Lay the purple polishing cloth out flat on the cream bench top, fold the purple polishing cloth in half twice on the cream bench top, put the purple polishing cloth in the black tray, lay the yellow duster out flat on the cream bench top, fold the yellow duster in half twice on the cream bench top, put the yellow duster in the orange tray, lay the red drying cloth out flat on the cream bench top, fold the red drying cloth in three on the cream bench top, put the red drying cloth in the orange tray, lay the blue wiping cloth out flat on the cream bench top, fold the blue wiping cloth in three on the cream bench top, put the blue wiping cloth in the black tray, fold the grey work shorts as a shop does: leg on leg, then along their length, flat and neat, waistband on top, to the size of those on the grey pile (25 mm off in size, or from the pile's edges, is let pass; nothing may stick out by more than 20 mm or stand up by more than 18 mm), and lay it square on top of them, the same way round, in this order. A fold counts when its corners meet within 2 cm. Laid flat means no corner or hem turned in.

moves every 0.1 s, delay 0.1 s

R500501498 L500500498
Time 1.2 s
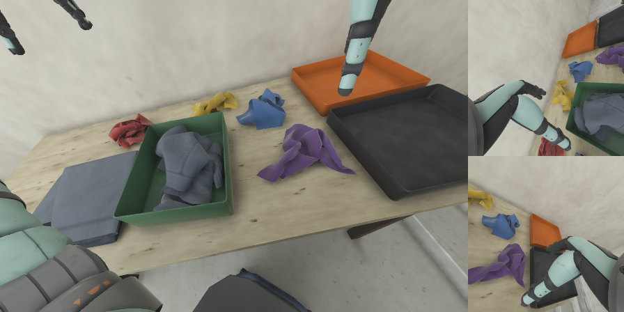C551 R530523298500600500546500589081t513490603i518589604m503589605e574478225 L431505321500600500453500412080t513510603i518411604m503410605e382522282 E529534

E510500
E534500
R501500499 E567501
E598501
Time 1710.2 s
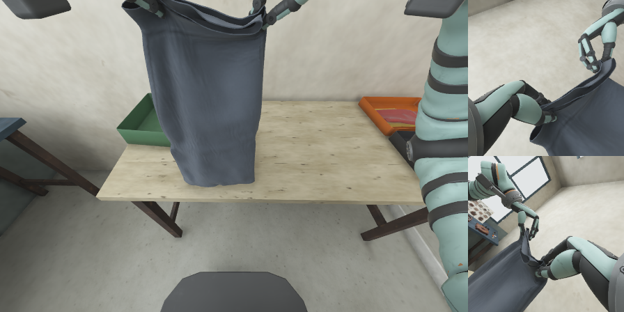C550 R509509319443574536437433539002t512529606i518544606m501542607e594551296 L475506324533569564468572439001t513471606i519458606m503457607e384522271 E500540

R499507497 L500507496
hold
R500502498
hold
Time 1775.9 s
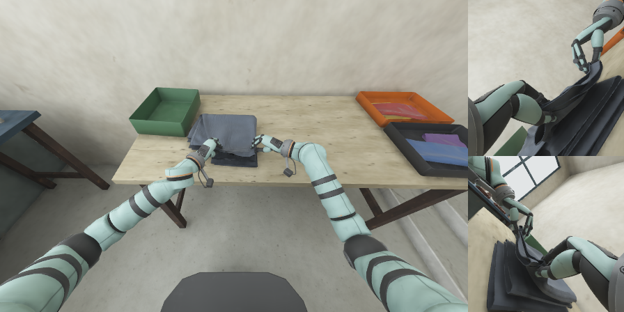C550 R519611353443574535437433539001t513529606i518544606m501542607e582612264 L485610353533569564468572439001t512471606i519458605m503457607e407607263 E500540

R500506497 L500507497
R500506497 L500507497500501500500
R501506497501499499500 L500507498
R501505497e497503498 L500506498e498499501
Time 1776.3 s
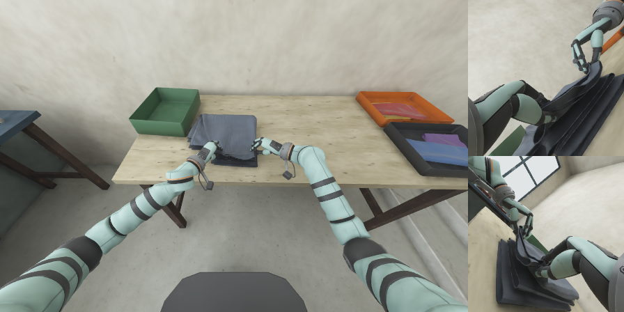C550 R519614353443574536437433539001t513529606i518544606m501542607e581613263 L485613352534569564468572439001t512471606i519458605m503457607e407608262 E500540

R501504498500500500500 L500503498
L500501499
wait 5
L500501500
hold
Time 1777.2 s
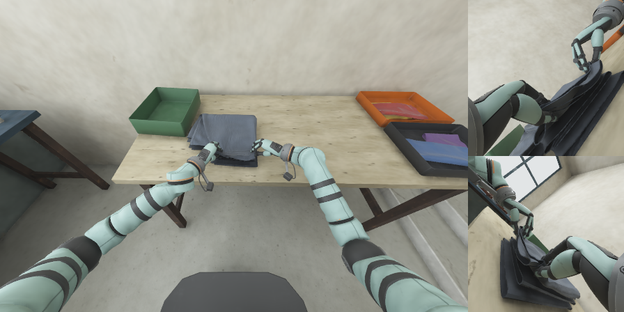C550 R519615352444575535436433539001t513529606i518544606m501542607e580614262 L485614352534569564468572439001t512471606i519458605m503457607e407608262 E500540

hold
hold
R499499500t502529488i498482492 L499499499i497515493
R499498500t502520493i499490496m502496497 L499497500t502482493i498508496m500504496
R499498501t500503497i500506500m502508499 L500495501t501497497i499493500m500491499
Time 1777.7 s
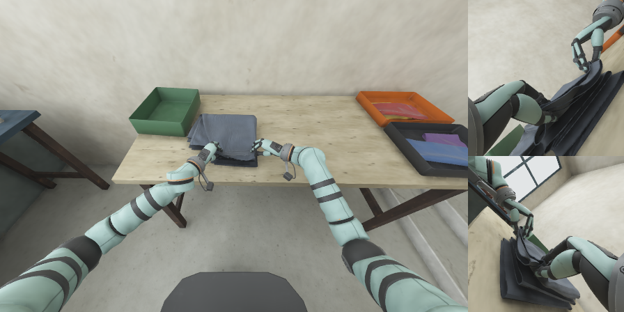C550 R519614352444575535436433539001t513529606i518544606m501542607e580614262 L485614352534569564467572439001t512471606i519458605m503457607e407608262 E500540

R498497501t500491498i500513499m501515499 L501495501500500501500t501508499i500483501m501488498
R498497500t500488498i500517499m501515499 L500496500t500511499i499483499m501485499
R499497500t500488499i500512499m501512499 L500497500t500512500i499487499m501488500
Rt500495500i500505500m501505500 L501498500t500505500i500495499m500494500
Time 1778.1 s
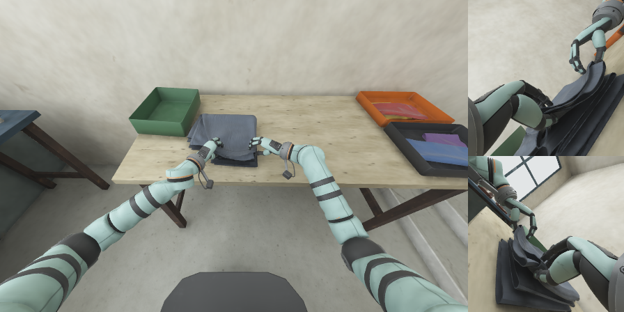C550 R519613353444575535436433539019t513523604i518556606m503555606e580613263 L485612353533570564467572439019t513477605i518444606m504446605e406607263 E500540

Ri500499500 Lt500501500i500499500m500499500
Ri500499500 Li500501500
Lt500499500
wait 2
L499501497
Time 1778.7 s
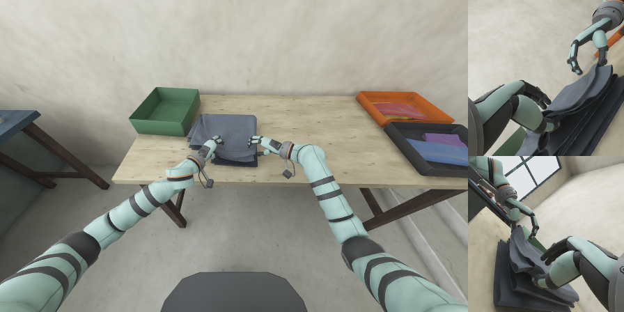C550 R518613353444575535436433539029t513518604i518560605m504560606e580613263 L486611353533570564467572439029t513482604i518440605m504440605e406606264 E500540

R502500499 L499501495
R504500498 L499501494
R505500497 L499501493
R505500497 L499501492
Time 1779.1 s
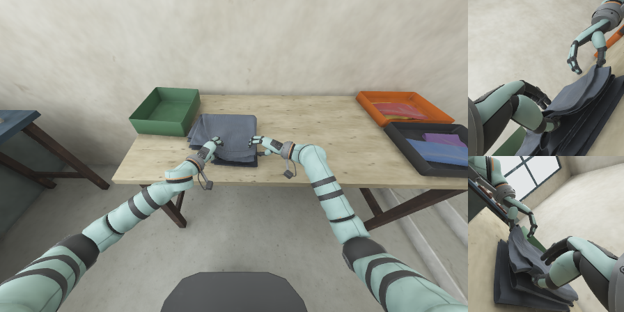C550 R520612353444575535436433539029t513518604i518560605m504560606e581613263 L485611351533570564467572439029t513481604i517440605m504440605e406607263 E500540

R504501498 L499501492
R504501498 L499501492
R505500498 L499501492
R505500498 L499501491500499499500
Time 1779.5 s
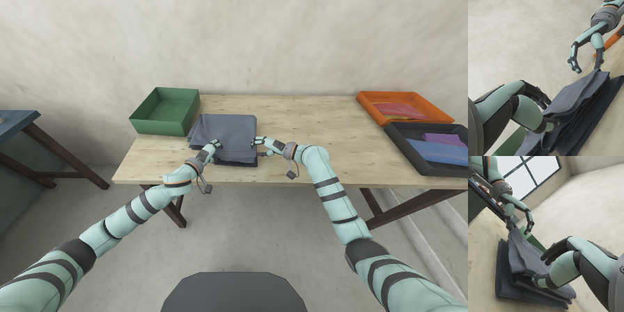C550 R522612352444575536436433539029t513518604i518560605m504560606e582613262 L485611348533570564467572439029t513481604i517440605m504440605e405608260 E500540

R505500498 L498501491
R505500498 L498501492500500500500
R505500497 L498501492
R505500497 L498501492
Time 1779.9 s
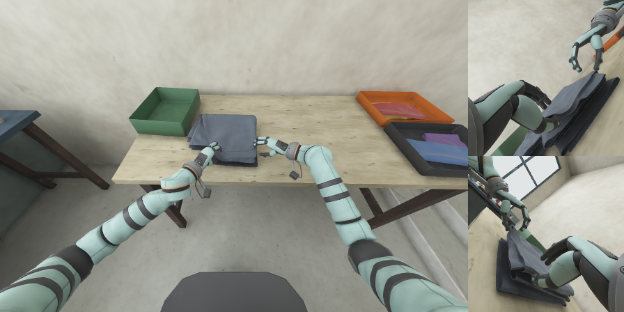C550 R524612352444575535436433539029t513518604i518560605m504560606e584613262 L484611344533569564468572439029t513481604i517440605m504440605e404609257 E500540

R505500498 L498500492
R505500497 L498500492
R505500497 L498501493
R505499497 L498500493
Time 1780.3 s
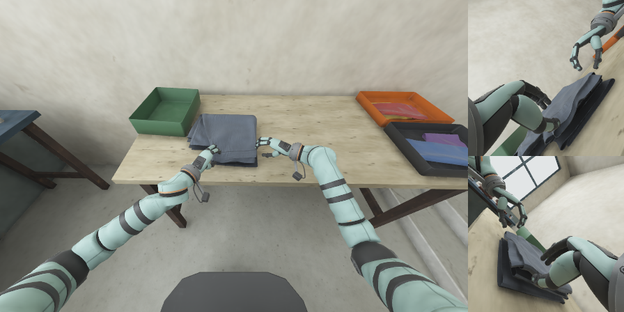C550 R526612351444575535436433539029t513518604i518560605m504560606e585613261 L483611341533569564468572438029t513481604i517440605m504440605e403610254 E500540

R505499497 L499500493
R505500498 L499501494
R503500498 L499500495
hold
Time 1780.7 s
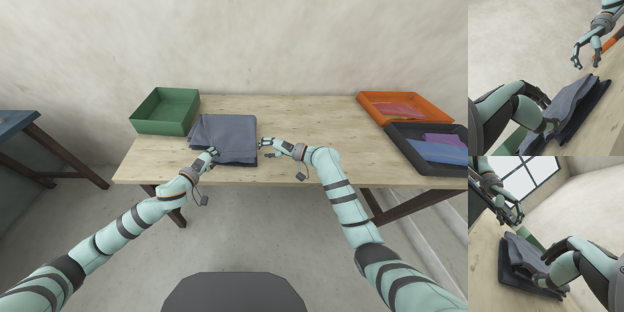C550 R528611350444575536436433539029t513518604i518560605m504560606e587613260 L482611339533569564468572439029t513481604i517440605m504440605e402610252 E500540

R500501499
L500501499
hold
R500499499t500503500i500497500m500497500 L499500499t500497500i500502500m500502500
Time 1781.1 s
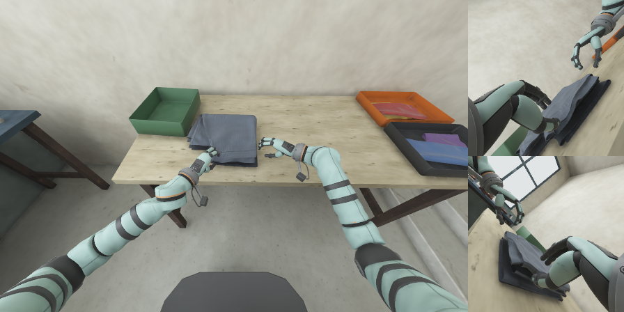C550 R528612350444575535436433539029t513518604i518560605m504560606e587613259 L482611338533569564468572439029t513481604i517440605m504440605e402610252 E500540

R501495501t500505500i500495500m500494500 L497495501t500495500i500504500m500504500
R503489502 L495489504m500504500
R505484503499501500500t500504500i500495500m500495500 L492483507t500496500i500504500m500504500
R506480504t499504500 L490478509t500496500i500504500m500504500e486481516
